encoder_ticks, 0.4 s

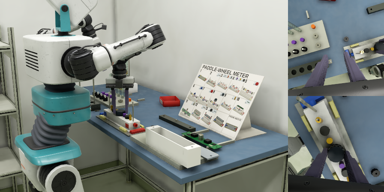R joints 107 2 -112 102 -77 67 39, 353 44 69, 0 0 -100, 81 -58 0, 47. L joints 103 72 -72 134 99 -97 53, 373 262 250, 33 -6 -94, -18 -98 0, 44. Torso joints 384. Base. Camera -457 -1385 550, 54 81 -24, 83 -55 -1
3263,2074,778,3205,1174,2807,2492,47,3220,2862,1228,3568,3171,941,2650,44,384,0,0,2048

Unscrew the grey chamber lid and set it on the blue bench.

3227,2088,809,3205,1142,2841,1921,39,3219,2863,1227,3570,3169,943,2650,44,386,0,0,2048
